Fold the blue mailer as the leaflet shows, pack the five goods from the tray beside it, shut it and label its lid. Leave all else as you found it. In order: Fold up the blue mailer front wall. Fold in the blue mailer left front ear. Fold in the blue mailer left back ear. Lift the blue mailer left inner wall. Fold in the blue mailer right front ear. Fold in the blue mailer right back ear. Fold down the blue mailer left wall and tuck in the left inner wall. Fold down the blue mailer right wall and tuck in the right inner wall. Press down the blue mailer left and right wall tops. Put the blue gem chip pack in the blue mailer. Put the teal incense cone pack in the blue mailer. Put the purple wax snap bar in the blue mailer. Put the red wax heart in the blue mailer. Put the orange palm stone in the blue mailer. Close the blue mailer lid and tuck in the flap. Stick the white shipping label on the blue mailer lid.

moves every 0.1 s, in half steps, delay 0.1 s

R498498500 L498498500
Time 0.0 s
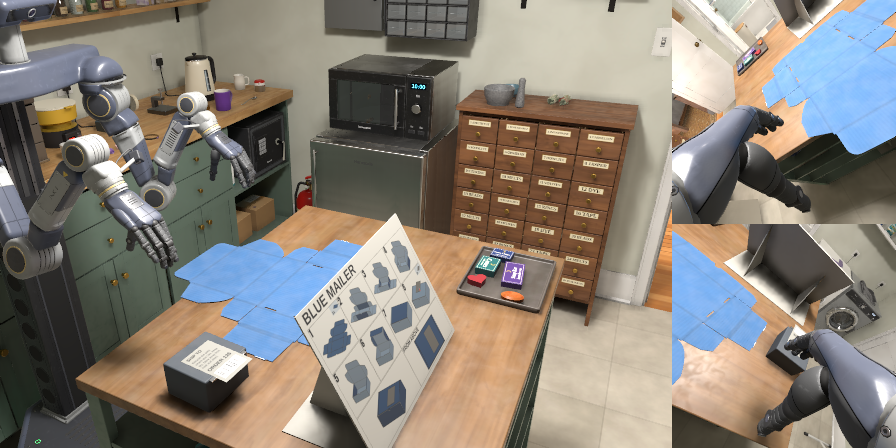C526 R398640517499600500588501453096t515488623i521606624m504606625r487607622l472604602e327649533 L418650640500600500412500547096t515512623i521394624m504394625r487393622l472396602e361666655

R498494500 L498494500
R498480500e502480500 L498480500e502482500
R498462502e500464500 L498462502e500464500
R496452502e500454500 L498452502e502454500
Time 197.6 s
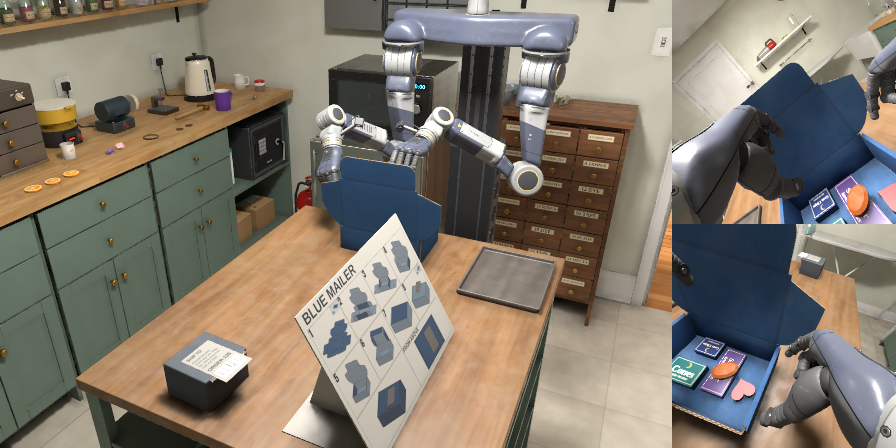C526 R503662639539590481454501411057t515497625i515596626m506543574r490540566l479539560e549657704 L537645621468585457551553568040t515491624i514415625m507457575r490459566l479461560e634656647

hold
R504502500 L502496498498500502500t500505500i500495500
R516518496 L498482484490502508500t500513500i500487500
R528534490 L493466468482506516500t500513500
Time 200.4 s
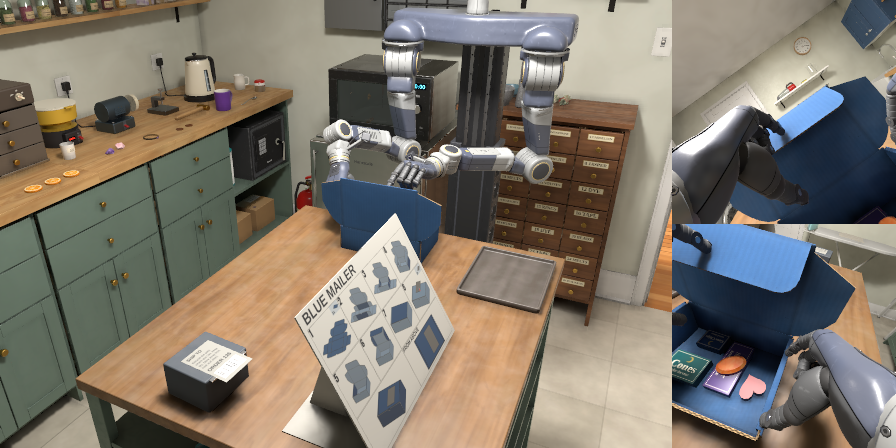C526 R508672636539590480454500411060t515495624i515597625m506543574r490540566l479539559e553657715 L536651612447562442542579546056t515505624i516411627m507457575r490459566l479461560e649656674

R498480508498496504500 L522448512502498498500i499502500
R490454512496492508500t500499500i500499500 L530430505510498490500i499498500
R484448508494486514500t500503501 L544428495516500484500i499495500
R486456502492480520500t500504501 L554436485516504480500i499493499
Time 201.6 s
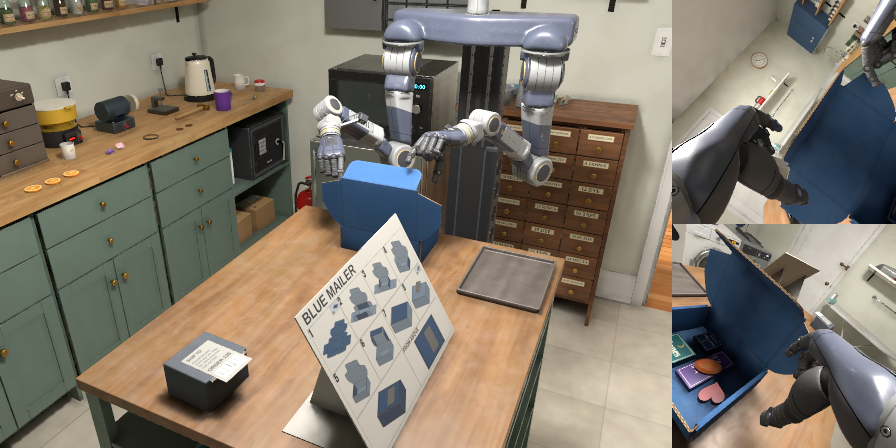C526 R499651636509596473499473404057t515497625i515596625m506543574r490540566l479539559e546656699 L552630604455572448574563524061t515505624i515401626m507457575r490459566l479461560e646657669

R490464500488474524500 L508498482480526482500
R490466500490476524500 L508498482480526482500
R490468498490476524500 L508498482480528484500
R488468496488474524500 L510498480480526484500
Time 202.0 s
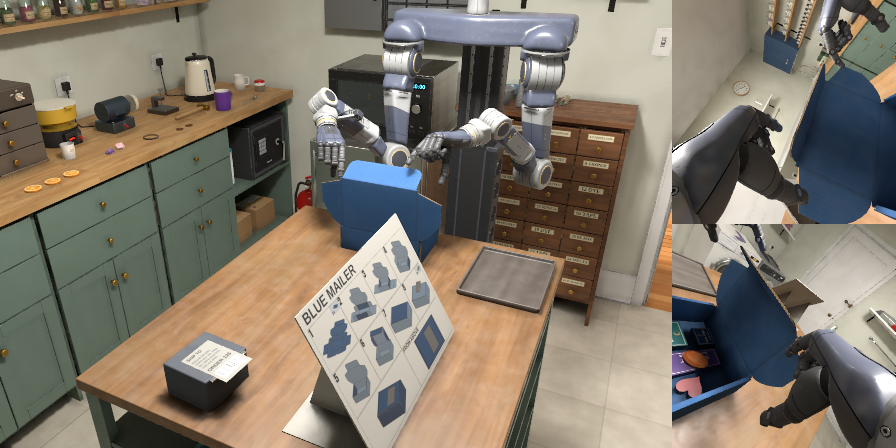C526 R495644635497594465523467409057t515497625i515596625m506543574r490540566l479539559e541655693 L554630600454570446584554499061t515505624i515401626m507457575r490459566l479461560e645657663

R488468496488474526500 L510498480478526484500
R490468496488474526500 L508498482478526484500
R492472492488476524500 L508500482480526482500e507492436
R494478486486476522500 L508498480480526482500
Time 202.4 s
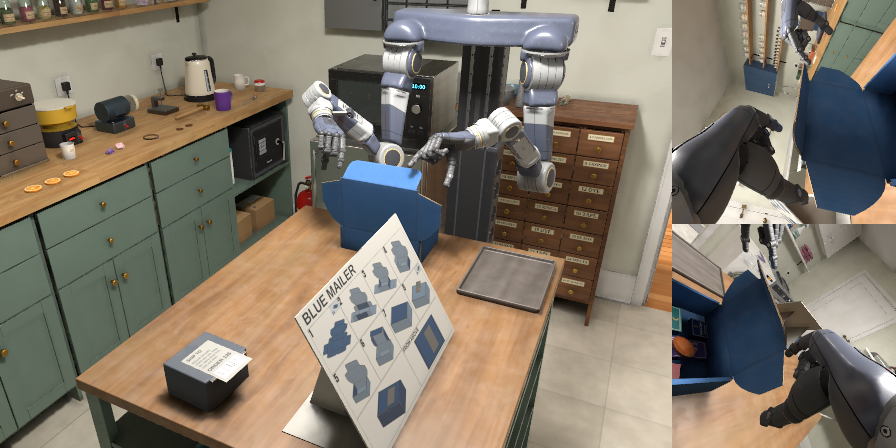C526 R492637633488588455547465419057t515497625i515596625m506543574r490540566l479539559e536652688 L555630595451567444587541474061t515505624i515401626m507457575r490459566l479461560e644657653

R496486478484474518500e480494498 L508500478480526484500
R498492472482474518500 L508500478480526484500
R501498470480474516500 L508498480482524484500
R503502466480472516500 L506500478486522488500
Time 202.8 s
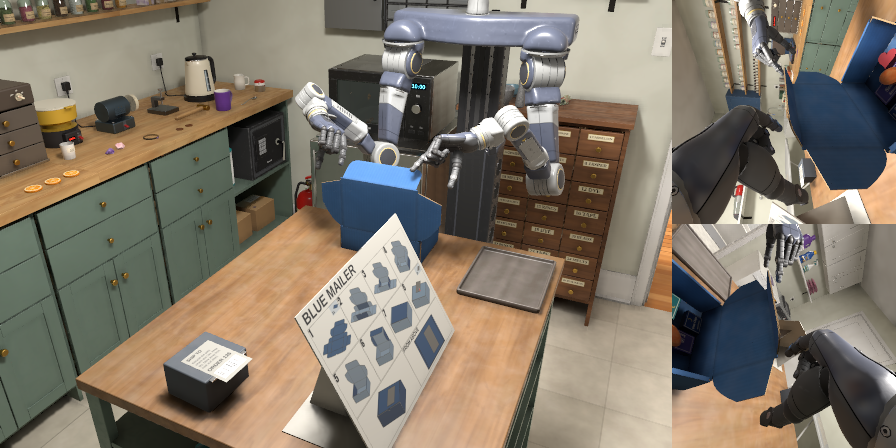C526 R491634625486578439569464437057t515497625i515596625m506543574r490540566l479539559e532651686 L557629589449565444583522450061t515505624i515401626m507457575r490459566l479461560e647653636

R503504462480472516500 L500506476492518496500
R503504460480474516500 L492512474502514504500
R503502462480474516500 L482518474512508514500
R501500468482474514500 L478518474518504522500
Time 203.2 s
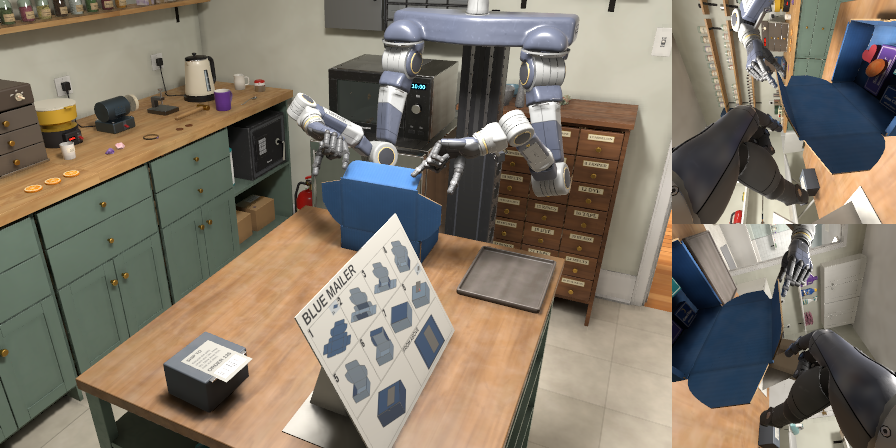C526 R491634617491568428582465456057t515497625i515596625m506543574r490540566l479539559e530650684 L556631584443564449578522441061t515505624i515401626m507457575r490459566l479461560e647651632

R500500482488484508500 L486512486514502516500
hold
L502498502
hold
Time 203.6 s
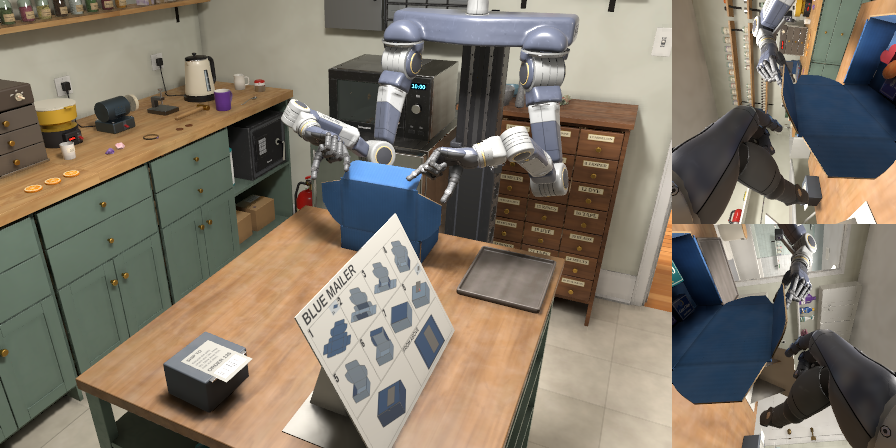C526 R491634613495563422588466467057t515497625i515596625m506543574r490540566l479539559e528648682 L553634582436563455574534442061t515505624i515401626m507457575r490459566l479461560e647651633

L504500502t500497500i500503500
R504504504498500502500 L504504504496502500500t501490502i501509502m500500499r500500499l500500499
R506510508496498504500 L504508508492504498500t500498500i500501500r500501500l500499500
R508514510494496502500 L504512512492504500500t500489501i500510501r500500499l500500499
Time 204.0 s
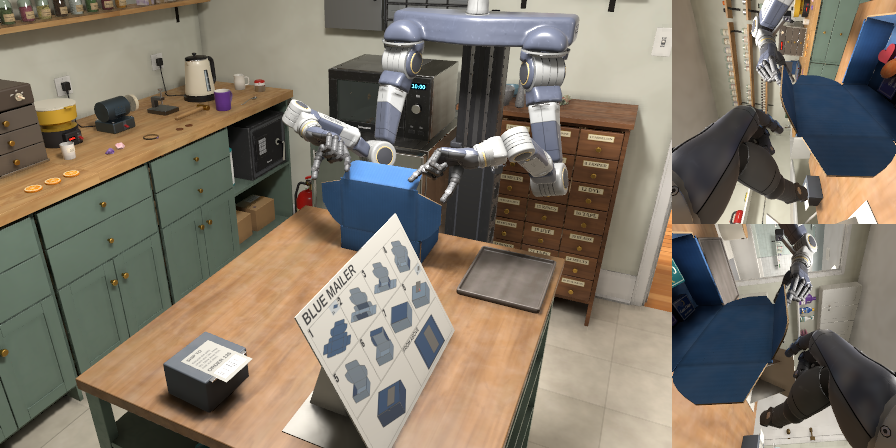C526 R492635614494562422588467467057t515497625i515596625m506543574r490540566l479539559e529649683 L553634582436562454574532441053t515500625i515407627m507457574r490459566l479461559e647652633

R506516510494494500500 L504516512496506504500t500476500i501523500m500500497r500500497l500500498
R504520508494494496500 L504520510502508508500t500499500i501500500m499500500r499500500l501500500
R502520504494494490500 L504522508508506514500t500511498i500489498m500500501r500500501l500500501
R502518502492494480500 L500522506514504520500i500481497
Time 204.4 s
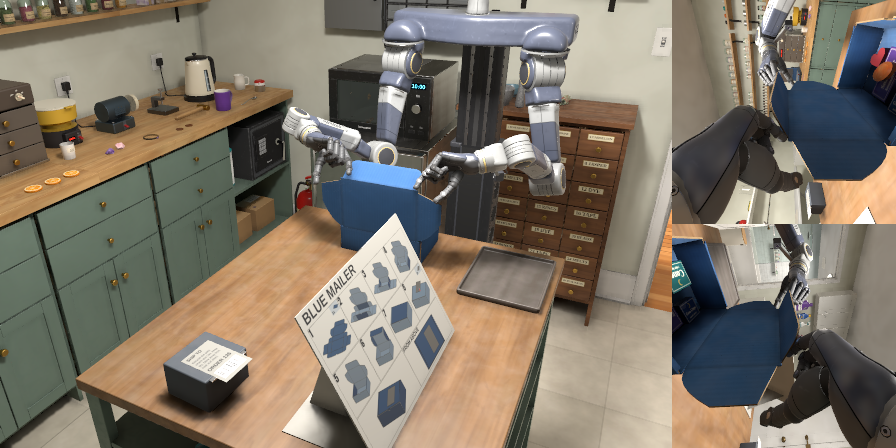C526 R493639615499558419589464473057t515497625i515596625m506543574r490540566l479539559e530650685 L553638584432558456570534437036t515488626i515417628m506457573r490460564l479461558e647653637

R502516502490498472500 L498518504520502524500i500488497r500500501
R504514502490502472500 L498514504522496524500i500493498
R506512504492506476500 L500510506520490520500t500501500i500496499
R510508508498514480500 L504508512516480512500i500502501
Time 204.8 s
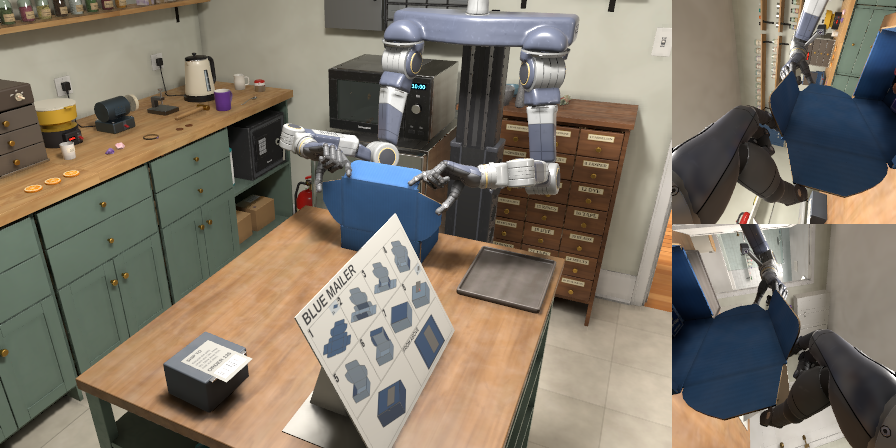C526 R494642615510552415580445476058t515497625i515596625m506543574r490540566l479539559e532651686 L553642585422551463562555444058t515502624i515401624m507457574r490460566l479461560e646655645

R512504510502520484500 L506504516516472506500i500504501
R514502510504524484500t501501500 L504502518518470504500i500504501
R514504508504526482500t502502500 L502504518520470506500t502499501
R516506506504526478500t503503500 L500504518522472510500t503498501
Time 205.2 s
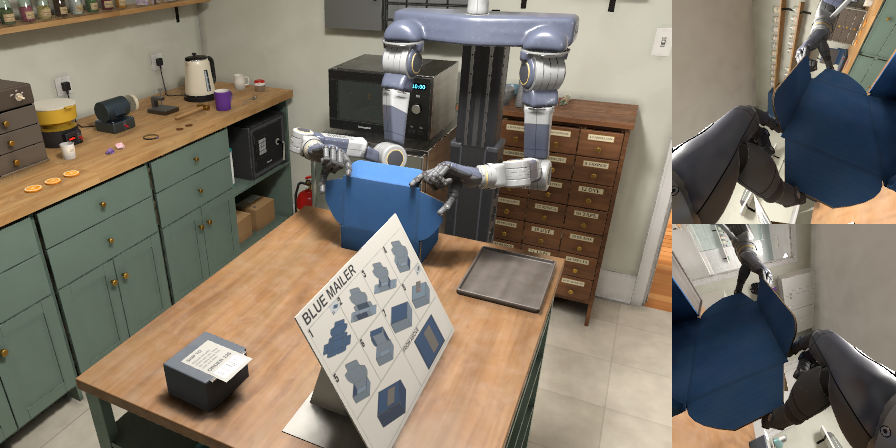C526 R495643617503552415568436463059t512496624i515596625m506543574r490540566l479539559e539654692 L554643587428553455568564465059t512504624i515404625m507457574r490460566l478461560e645657658

R516506504502524474500t505503500 L496506520522474512500t505497501
R518506504502524472500t506504501 L492506520524476512500t508495501
R520504502504524472500t507504501 L490506522526478512500t510495502
R518504502505520470500 L488504520528482514500t511495502
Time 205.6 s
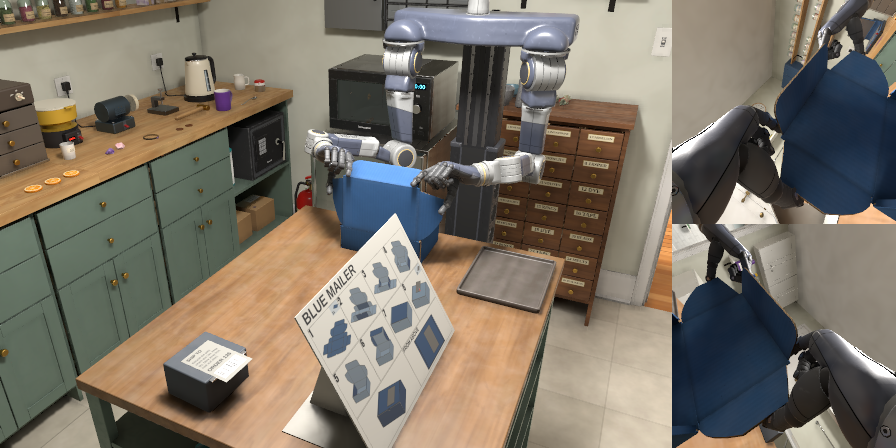C526 R498645618498555417547427450058t513497624i515596625m506543574r490540566l479539559e547657703 L554643590433555450568573491059t510504623i515404625m507457574r490460566l478461560e644657671

R516502504505516468500t505503501 L490504516530486516500t509495501
R516504504503510466500 L492504512530490518500t507496501
R516502502501506464500 L492504512530494520500
R514502500499502464500t503500500 L494504510530498522500
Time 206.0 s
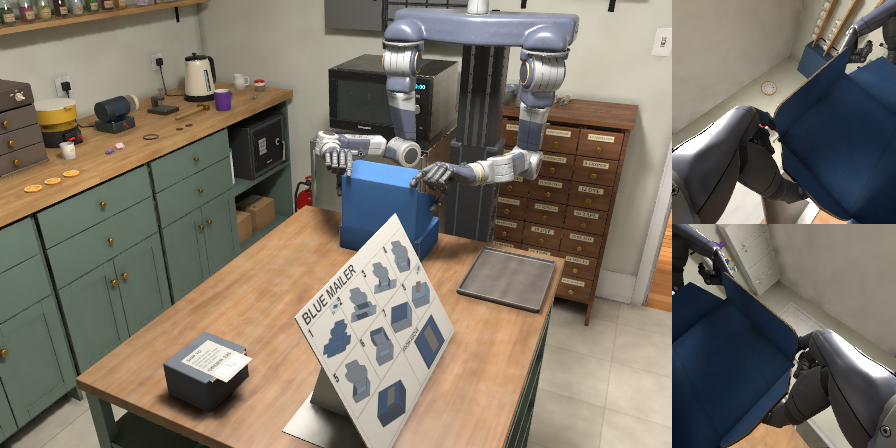C526 R501646619503558419523420444055t516500625i515596625m506543574r490540566l479539559e552657712 L552645593431558456558580514055t518501625i515404625m507457574r490460566l478461560e643656678

R514502498495498464500t503499500 L494504510528502526500t503499500
R512504498491496464500 L492504508526504528500t502500500
R510506500491496466500t503498500 L492504506522504526500
R508504500494498478500 L496504504514502516500t501501500
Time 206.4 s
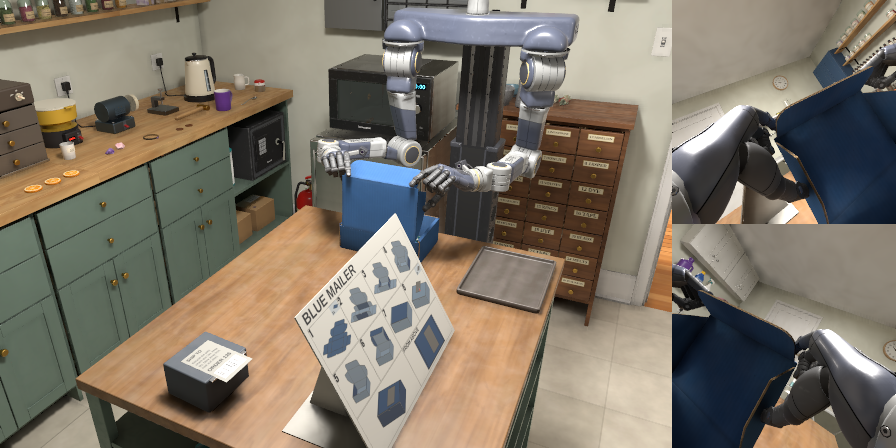C526 R504647619521550416499414448055t515500625i515596625m506543574r490540566l479539559e553657715 L550645595419550469541586531054t518500625i515404625m507457574r490460566l478461560e643655680

Rt503498500 Lt500501500
Rt503498500 Lt500502500
Rt503498500 L500498502t500503499
Rt503498500
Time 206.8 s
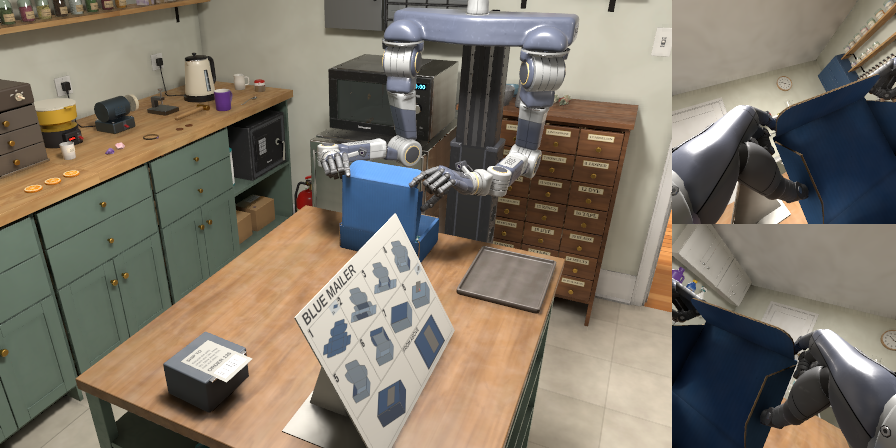C526 R504647619522549416496414449056t515498624i515596625m506543574r490540566l479539559e553657715 L550646595418549471539586533055t516500625i515404625m507457574r490460566l478461560e643655681

R506498502498498502500t501504500i500495500 L502498504498502502500t499497499i500506500
R510496510496498504500t500505500 L504498510494504502500t499495500
R512496520494500506500i500495500 L508498516490504502500t500497500i500502500
R514496524492500508500 L510498520488506502500t501485501i501513501m500500499r500500499l500500499e490494520
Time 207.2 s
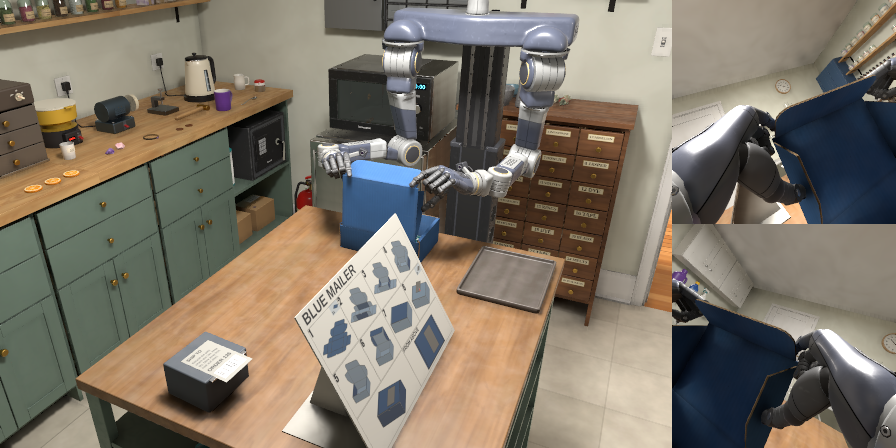C526 R505647620522548415498413450054t514499624i515593625m506543574r490540566l479539559e554657716 L550645596417548471540587530052t514500624i515408625m507457574r490460566l478461560e643655681

R516498524488498510500t501521501i501480501m500500498r500501498l500501499 L512500522486506504500t502474500i502524500m500500497r500500497l501500497e488494520
R516504526484496512500t503537498i503464497m500500497r500500497l500500497 L514506524484506508500t502472499i502527499
R516512528480496512500t503538496i503464495m500500497 L514514528480506512500t503480498m500500497r500500497
R515522530476494512500t503523496i502473495m500500497r500500497l501500497 L514524528476508514500t503489498i501517498m500500497r500500497l501499497
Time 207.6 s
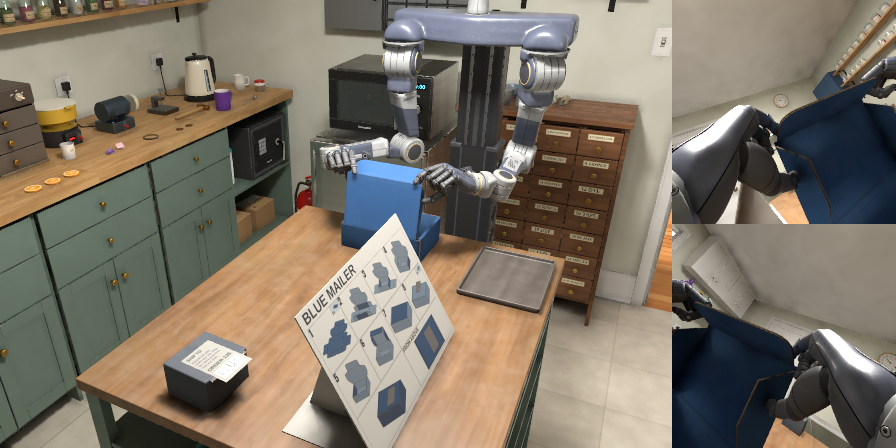C526 R508646626520539410507408462020t515524624i516574626m506543571r490540564l479539557e557656721 L553646602413539469536592515023t514478624i516424626m507457571r490460563l479461557e640653687

R515526530472490512500t502518495i502476494m500500497r500500497 L516526528474510516500t502492499i501512498m500500497
R512526528472488514500t500510497i501489497m500500497r500500497l501501498 L516524528474512518500t501494499i500506499m500500497r500500497
R512526526472488514500t499504499i500496500m500500497r500500497l500500498 L514526526474512518500t501497500i500503500m500500497r500499497l500500498
R512528524472488514500t499500500i500500501m500500497l500500498 L516528524474512516500t501498500i499501500m500500497r500499498l500499498
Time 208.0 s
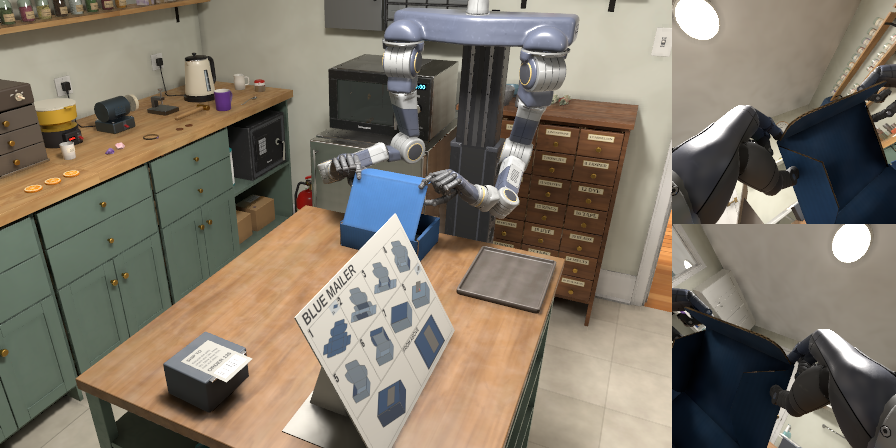C526 R511651632524522405518403482009t516530623i516565624m506543568r491540560l479540554e556657720 L556651608407522470525597494019t514477624i516430625m507457567r490460559l479460554e639653688

R512528522472488516500t499497501i500501501m500500497r500501498l500501498 L516528522474512516500t501499500i499500500m500499499r500498499l500499499
R512528520472488516500t499496501i500501500m500501498l500501499 L512528520472512516500t501500500m500500501r500499501l500500501
R512526514476488514500t499496501m500501500r499502500l500501500 L510526516476512514500i500499500m500500503r500500503l500501502
R508514508486492508500t499496501i500501500m500500503r499501501l500500502 L506516510486508508500m500500504l500501503
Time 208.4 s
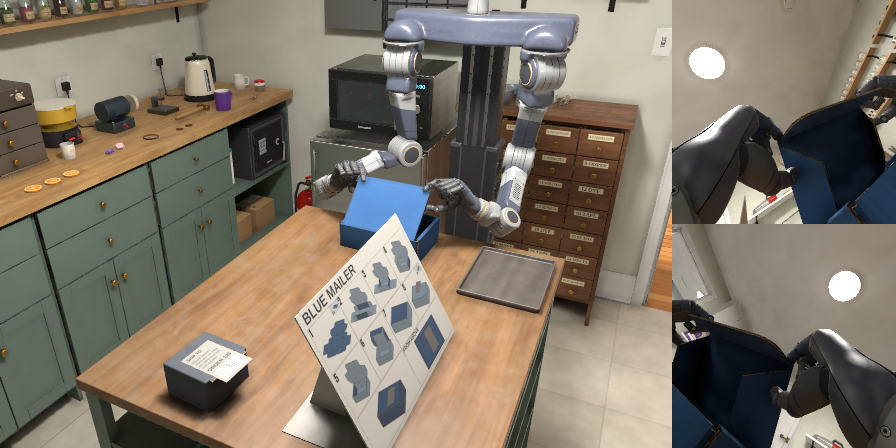C526 R513656637530506405529404503015t515527624i515569625m507544565r490541558l479540553e553657712 L559656612403506475513596474020t513478624i515428625m507456567r490459560l479460554e640655681

R504504502t500496500m500500504r500500503l500500503 Lt502500500r500501503
Rm500499504l500499503 Lm500500503l500500502
Rt500497500m500500503r500500503 Lt501501500r500500502
Rm500500503r500500502l500499502 Ll501500502
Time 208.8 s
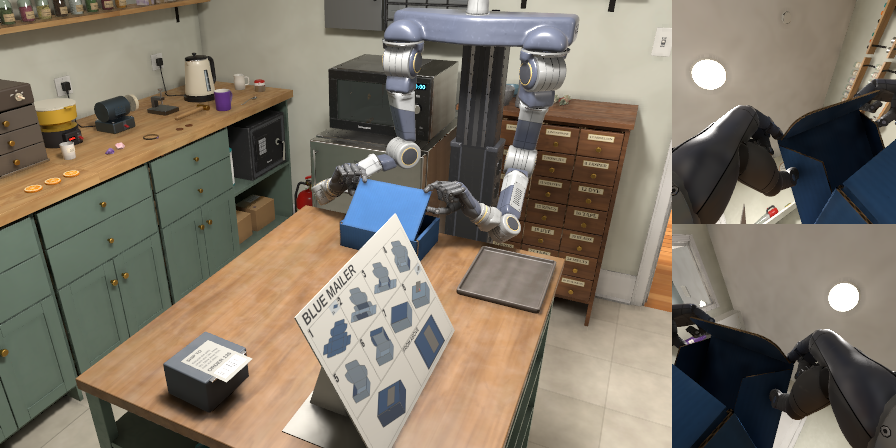C526 R514657637531504405530405505017t514524623i515570625m507543569r490541561l479540556e552657711 L559657613403504475511595471021t513478624i515427625m507456571r491460562l478460556e640655680

Rr500500502 Lm500500501
R496498504502500500500i501500500m500500501 Lr500500501
R476490520510502496500t501500500i501500500m500500499r500500499l500500499 L502502508494506502500
R459482533516504492500t500499500i500501500 L502502512490510504500m500500501
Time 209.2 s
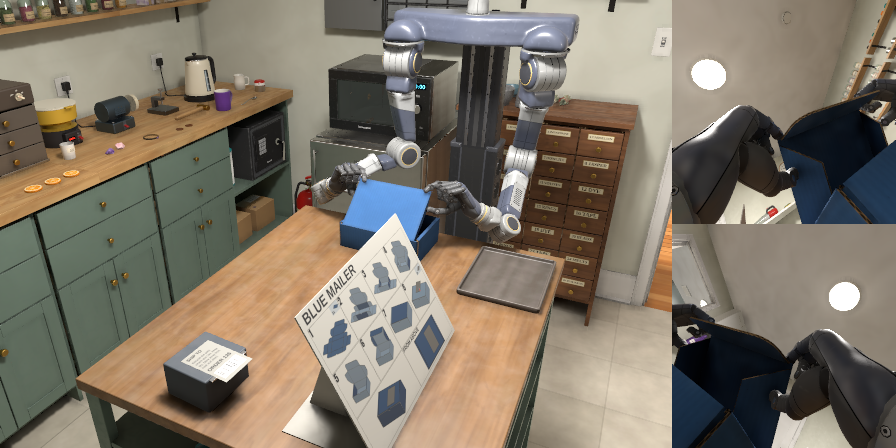C526 R513657638531506405530405504019t514523624i515570625m507544571r490541563l478539557e552657711 L559657613403504476511595471022t513479624i515427625m507457572r491459564l479460558e640655680

R466486527522504490500t499499500i499502500 L502502510492508502500i500501500
R482492514526500490500t500490500i499510500m500500501r500500501l500500501 L502500508496506502500
R492496506530498489500t501482501i500518500m500500502r500500502 L502500504496506500500
R496498504532498487500t501481501i500519500m500500503l501500502 L500500504496508500500
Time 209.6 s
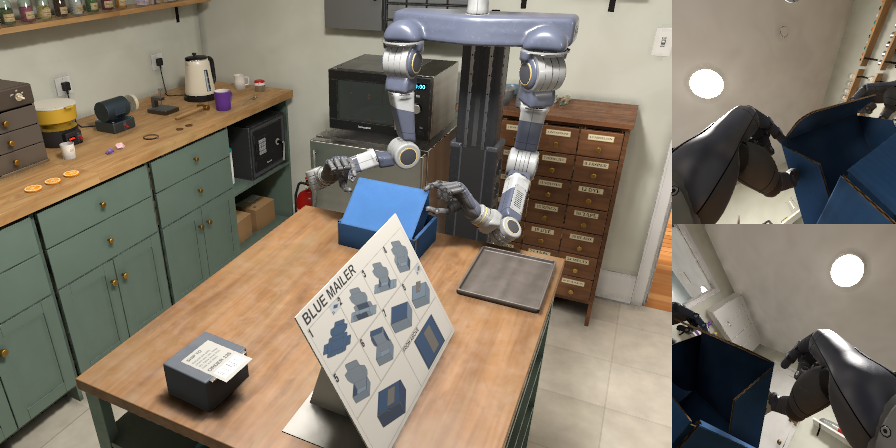C526 R506655642531521407523404486027t514518624i515576625m507543571r490541563l478539557e552657711 L560657615402501481508593465023t513479624i515425626m507457573r491459564l479460558e641656677

R496498504534498487500m500500503r500500502 L500500502498508500500
R496496502534498487500r500500502l501500502 L500502502498506500500
R496496500532498487500 L500502502496506500500
R498498498532498487500l500500501
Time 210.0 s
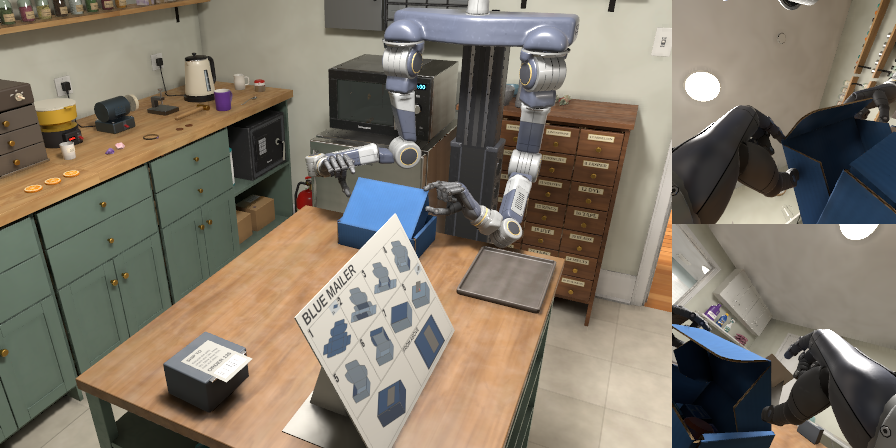C526 R505655643536542417512410459051t515502625i515592625m507543574r490541565l479539559e553657712 L559657615401502487507592462023t513479624i514425626m507457573r491459564l479460558e642657673

R500504494534498487500 L502500502498504500500
R506508490534498487500 L502500502498504500500
R512512486532498489500
R516516484532498489500
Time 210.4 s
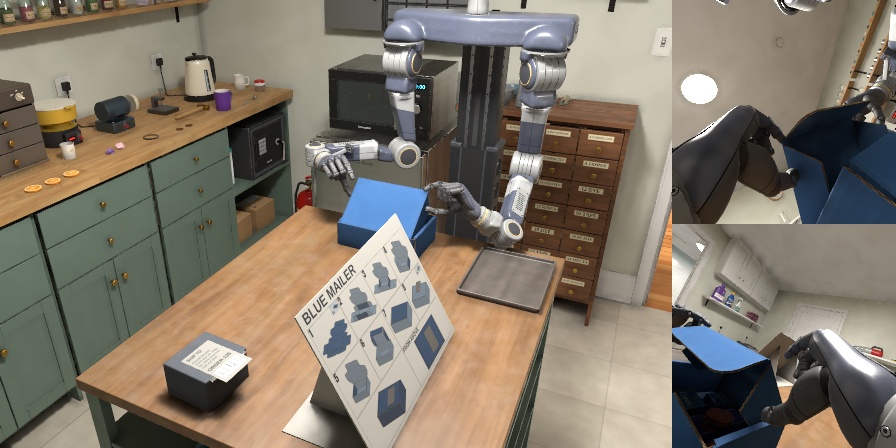C526 R506657642542557429505420440051t515501625i515592625m507543574r490541566l479539559e553657711 L559657615401502489506592461023t513479624i514425626m507457573r491459564l479460558e642657672

R516518482532498487500
R514518482532498487500
R516520484526498490500
R516524486516498494500
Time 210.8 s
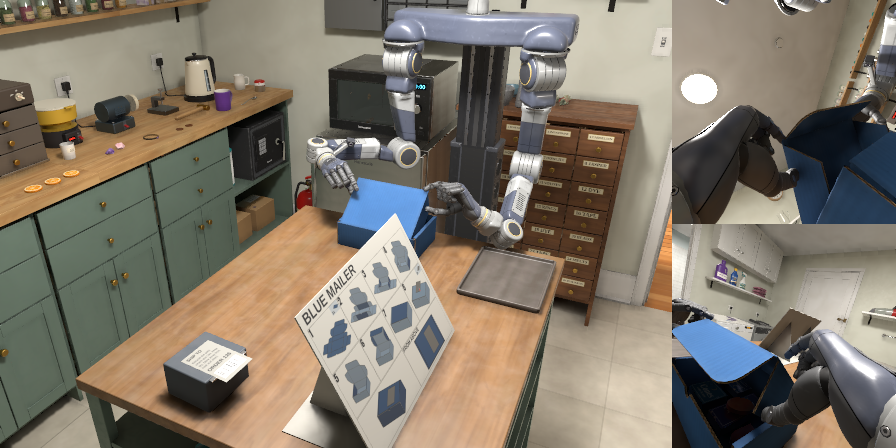C526 R510662638549567445499437422051t515501625i515592625m507543574r490541566l479539559e552657711 L560657615401502489506592461024t513479624i514425626m507457573r491459564l479460558e642657672

R516528492
R514526496
R508516500500500502500
Rt499499499m499500502 Lt501504501i500496500m500500502r499500502l500500501
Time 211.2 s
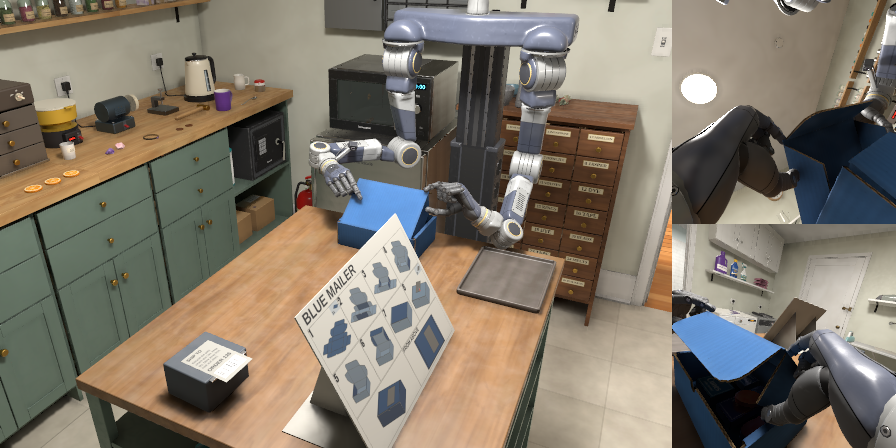C526 R512667637550569448498441419049t517503625i515592625m507544573r490541566l479539559e553657712 L560657615401502489506592461024t513481624i515427625m507457573r491459564l479460558e642657672

Lt502514500i500487500
R502498500500500500500 L502500500500500500500t502520500i500485500
Rt497496499m500500502 Lt503519499l500501501
Lt501509500
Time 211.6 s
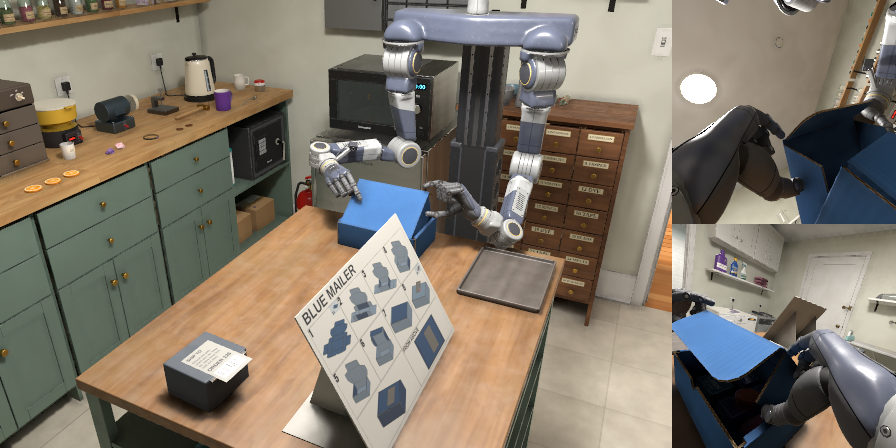C526 R512667637550569448498441419049t517503624i515592625m506543574r490541566l479539559e553657712 L560658615401502489506592461049t515498624i515412626m507457574r490459566l479461559e642657672

Rt496496500 Lt500499500
Lt499495500i500499500
R504502500
R508504500500498502500t495495499 L500500502500500502500
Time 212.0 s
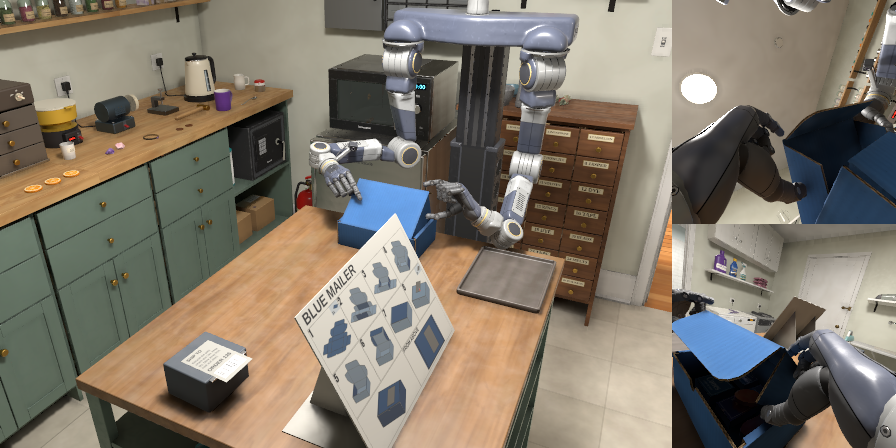C526 R512667637550569448498441419050t517503625i515592625m506543574r490541566l479539559e553657712 L560658615401502489506592461049t515497624i515411626m507457574r490459566l479461560e642657672

R510506500500496502500
hold
Rt495494499m500501502 L502500502
Rt494493499
Lt501499501
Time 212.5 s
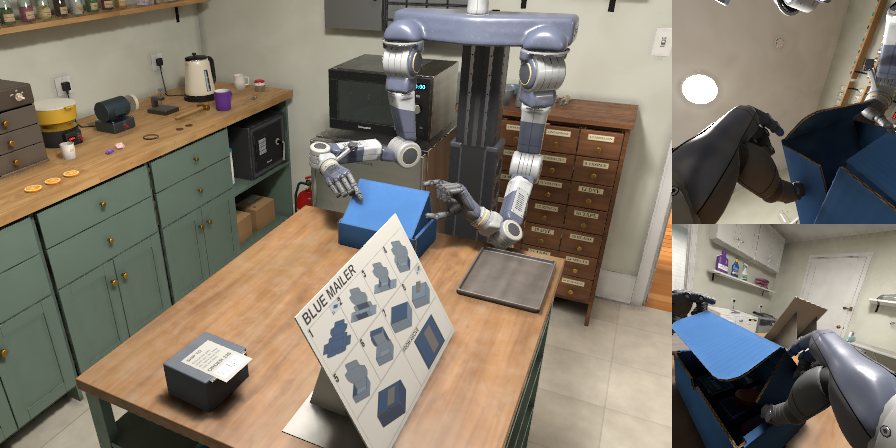C526 R512667637551569448499441419049t517504625i515592625m506543574r490541566l479539559e553657712 L559658615401501489506592461048t514497624i515411626m507457574r490459566l479461560e642657672

Rt494492499
hold
Rt493491498 Lt502499500
Lt502501500i500498500
R504506504 L508502510498504500500t502502500i500497500
R500506512502496502500t492490498 L522504526496508496500e502498514
R498506514504496502500 L523504532502504492500t502502500
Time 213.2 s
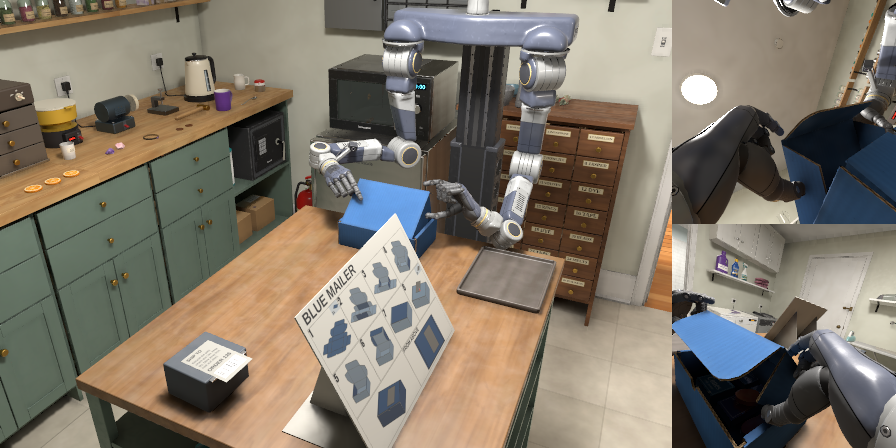C526 R512667637551569449499441419048t516505625i515592625m506544575r490541566l479539559e553657712 L561658617400502490506592460050t515497625i515408626m507457574r490459566l479461560e643657673

R498506510506498502500t492488497 L513502534512496486500t500501500
R500506506508500500500t492487497 L505500532520486482500
R498508502510500498500t492486497m500500501 L501500534522484480500t499500500
R500508502510500498500t492485497 L501500536524482480500
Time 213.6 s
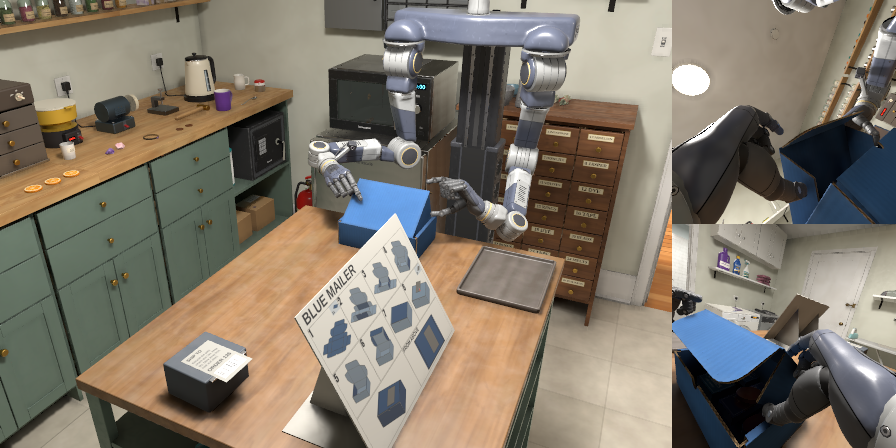C526 R512667638551570451499443418047t516506624i515592625m506544575r490541566l479539559e552657711 L563659623402512487516593468051t516498625i515408626m507457574r490459566l479461560e641654685

R500508502510500500500 L501500534524482480500e505462580
R500508502510498500500 L501502534524482480500e523460570
R500508502510498500500t493486497 L501502534524482478500e523456568
R500508502510500500500t493486496 L499502534524484478500
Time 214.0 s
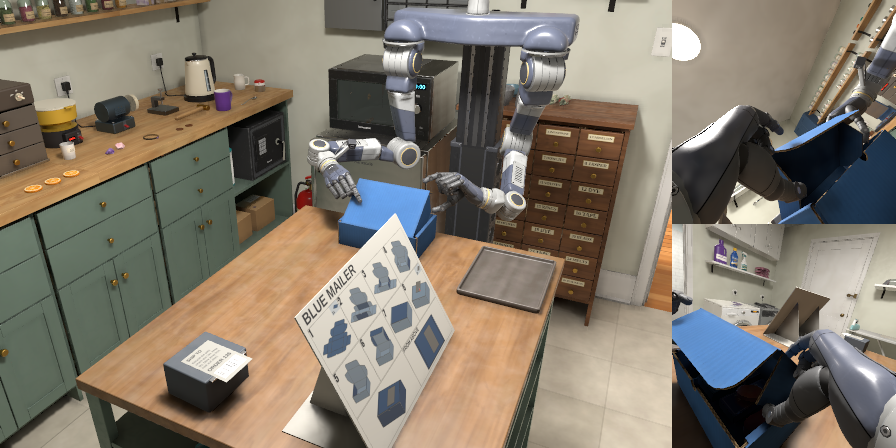C526 R512668638553572455498449414047t516505624i515592625m506543574r490541566l479539559e552657710 L564660630407530479533594489051t515498625i515408626m507457574r490459566l479461560e642646702

R500508502512500500500 L495502534522484480500e513452558
R500506502510498500500t495487497 L483500536520488482500e517456546
R500506502508498500500t496487497m499500502 L469500537516494486500e513466532
L449502541510502490500e508484514
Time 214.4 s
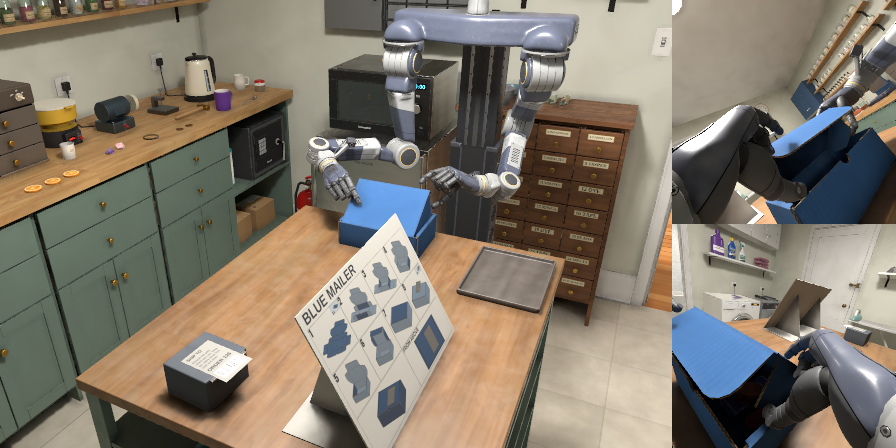C526 R511668638553574459496454411048t516504623i515592625m506543574r490541566l479539559e551657709 L562661637416548475547588510051t515498625i515408626m507457574r490459566l479461560e646636715

R500506502504498500500t497488497 L433504545506508492500e502504498
Rt497488498 L427510541502512494500e496518484
R502504504t498488498m500501502 L427518533500512496500
L442528519500508498500
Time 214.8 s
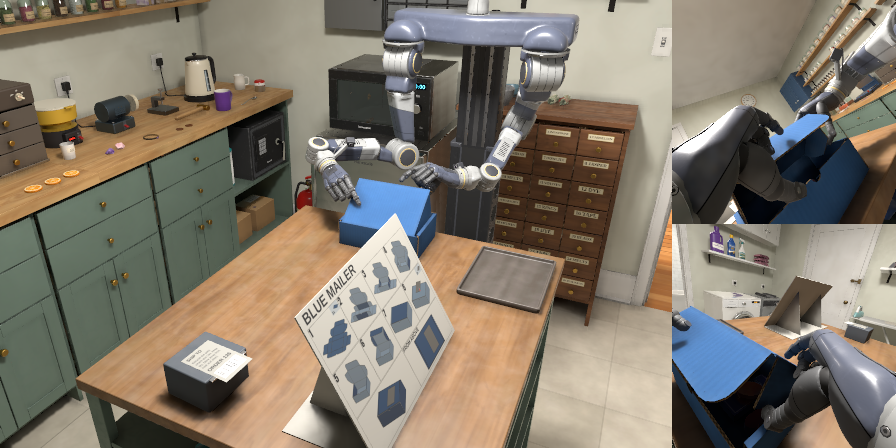C526 R511669638554575461496456410050t517503622i515592625m505543574r490541566l479539559e550658709 L549663646418555482553584512051t515498625i515408626m507457574r490459566l479461560e646636715

R502504502 L460540503500504500500e489530468
R502506500508500500500t497490498 L474544490e491532462
R502506500514500496500t497490498m501501501 L480544480
R500506500512500496500 L486532482
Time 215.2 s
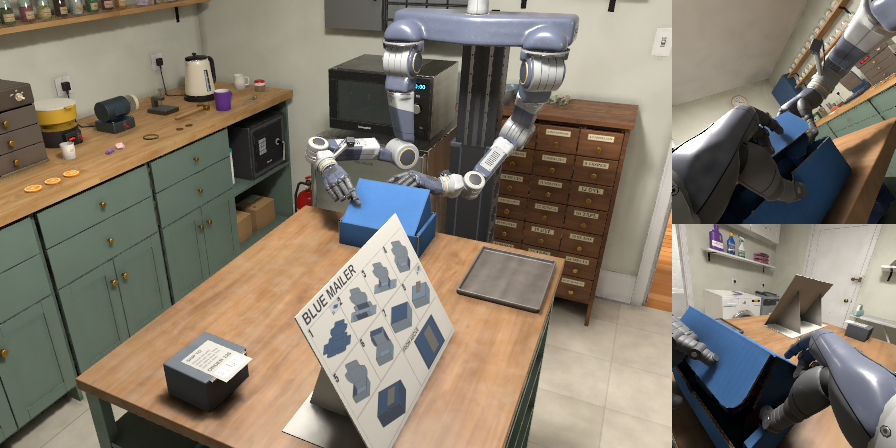C526 R511669638554576464495459409052t519501622i515592625m506543574r490541566l479539559e550657708 L538672647418555485554583510052t515498625i515407625m507457574r490459566l479461560e643643706

R500504500 L492516490i500502500
Li500501500l500499500
Rt496492499
Rt495492499m500500501
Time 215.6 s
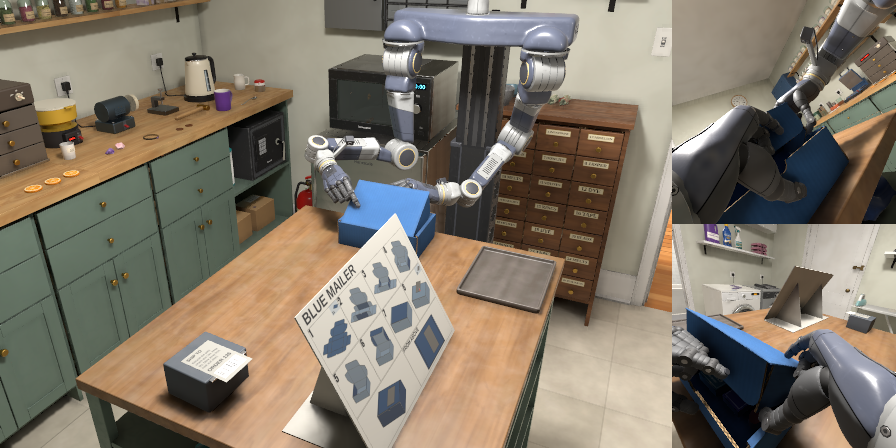C526 R511669637555576466494463407054t519500622i515593625m507544574r490541566l479539559e550657707 L537675646418555485554583509051t515498625i515408625m507457574r490459566l479461560e642644705

R500504502506496500500i500499500 L498502502
R494506504512492496500 L494506510502496500500e502498504
R492510502518492492500t494492498 L494510514502494500500e504496504
R492512500528496490500m499500502 L500516516l501500500e506496504
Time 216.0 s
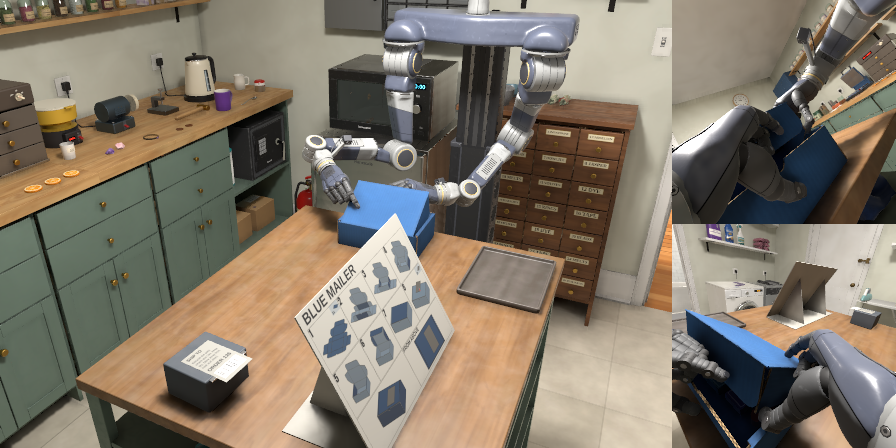C526 R510670638558576471496468406054t519500622i515593625m507544574r490541566l479539559e548657705 L536676647418555483554583511051t515498625i515408625m507457574r490459566l479460560e642644706

R496514500530498491500t493492498i500497500 L510514518e508494506
R496516500526498492500m499500500 L516504522e512490514
R498516500522498492500i498496501m500500499 L526494518l500501500
R500514500518500494500 L534484515
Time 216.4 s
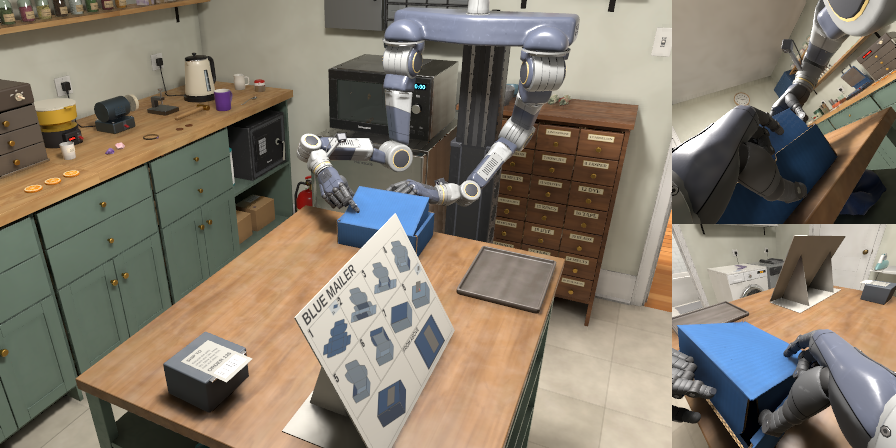C526 R509671638564575487495486401057t518497621i518594625m506544575r490541566l479539559e543656698 L539677651419555482554583512051t515498625i515408626m507457574r490459566l479461560e644641709

R500514502514500496500t494495499i497496501 L542478509
R500514502514500496500 L548474499
R500514502514500496500t497505503i497494500m500500499 L550472489
R500514502514500496500t498514503i497489500m500500497r500500498l500500498 L552470485
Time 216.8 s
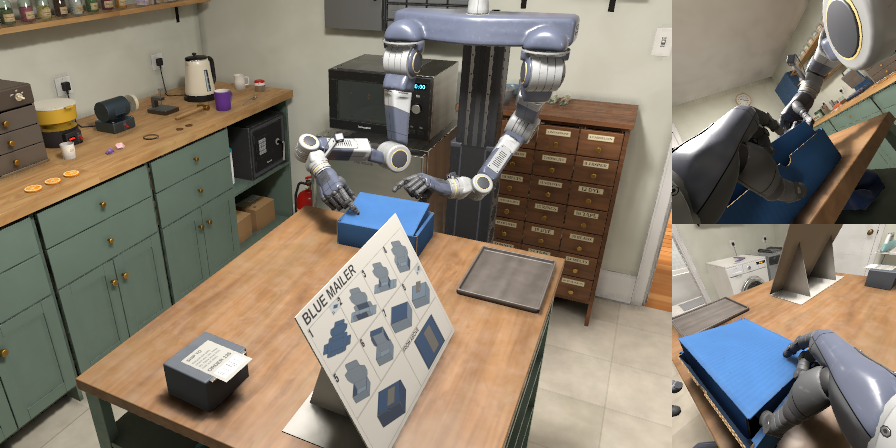C526 R509672638567574491495493400057t516496622i518593626m506544575r490541566l479539559e542656697 L548673652418555483554583512051t515498625i515408625m507457574r490459566l479461560e649637713

R500516502514498496500t499521503i498482500r500500497 L554468483
R500516500514500496500t500523501i498478500m500500497l501500497 L554466485
R502514500512500496500t500519500i497480500m500500497r500500497 L540474489
Rt500513500i496484500m500500497r500500497l501501498
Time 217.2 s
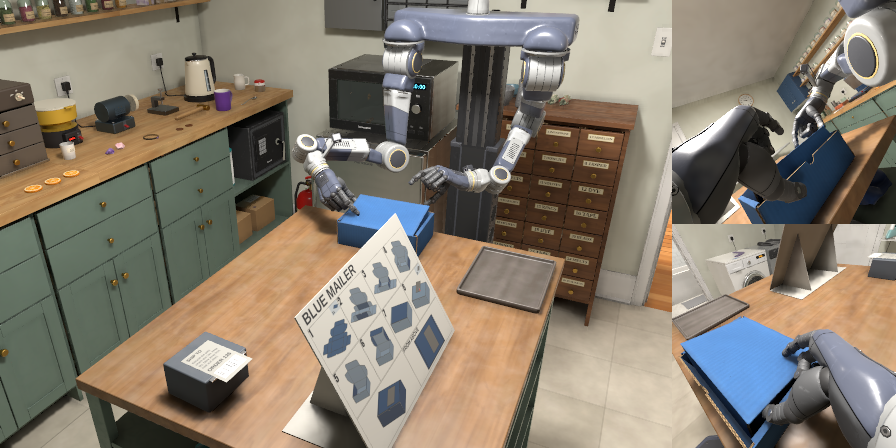C526 R509672638569572495495498400047t514506625i520592626m506544571r490541563l479539556e540655695 L561665648419555483554583512051t515498625i515408625m507457574r490459566l479461560e655632716

Rt501507500i496488500m500500497l500500498
Rt501504500i495491500m500500497r499500497l500500498
Rt501502500i495493500m500500497l500500498 L500500498
Rt501500500i495495500r500501498l500501499
Rt501499500i495496500m501500500r500501500
Rm500500502r500501502l500500501 L500500496
